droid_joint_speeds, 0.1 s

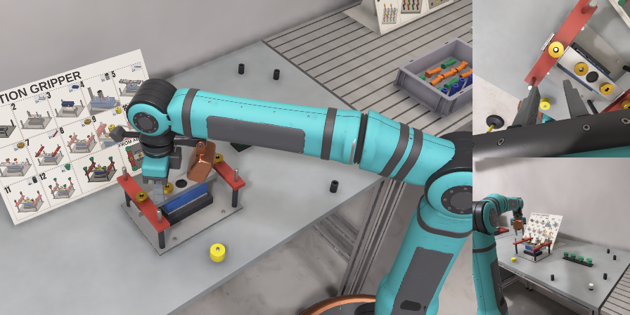R joints -38 -4 98 0 86 168, 496 344 169, 0 0 -100, 76 -64 0, 38. Base. Camera -172 697 1031, 54 -45 -72, -60 -80 4

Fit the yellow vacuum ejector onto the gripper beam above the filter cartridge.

[-0.08, -0.29, 0.52, 0.00, -0.25, -0.01, 0.78, 0.000, 0.000, 0.00]
